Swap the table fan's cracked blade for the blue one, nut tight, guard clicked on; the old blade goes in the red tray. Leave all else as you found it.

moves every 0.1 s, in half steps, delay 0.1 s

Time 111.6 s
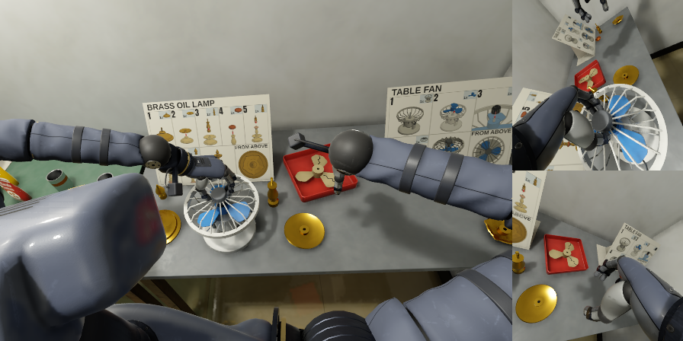C549 R541636359500600500543500590059t514510624i524584626m506584625r490540566l479539559e594579286 L463655366501600500407501462046t515486625i524424626m506425626r490458557l478459552e370574338

Lt500503500m500492500r500502507l501502505
Lm500498500r500501504l500500503
Lr500500503l500500503
L500492500r500500502l500500502
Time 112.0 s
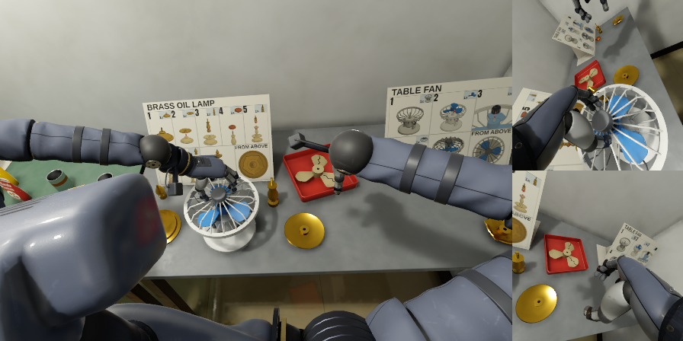C549 R541636359500600500543500590059t514510624i524584626m506584625r490540566l479539559e594579286 L463655366501600500407501462057t515489625i524418626m506417625r490459563l478460557e370574338

L500484500r500500502
L498470499500498500500r500500502
L493460496l501500501
L477458493500492500500r500501501
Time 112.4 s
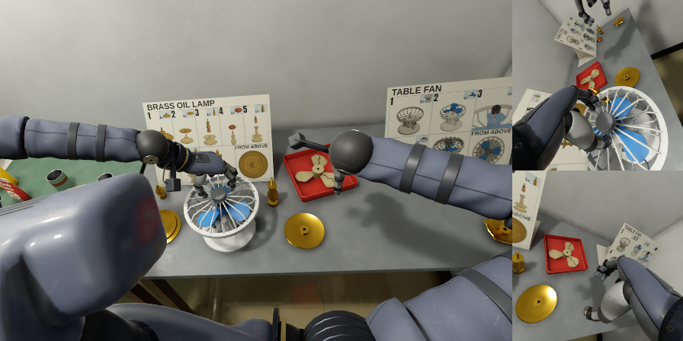C549 R541636359500600500543500590059t514510624i524584626m506584625r490540566l479539559e594579286 L463649366501600500408501461056t515489625i524418626m506417625r490459565l478460558e369571336

L458460487500484500500
L438468478500476500500l500501501
L422474473500470500500e433488441
L415478471499468502500e424502434
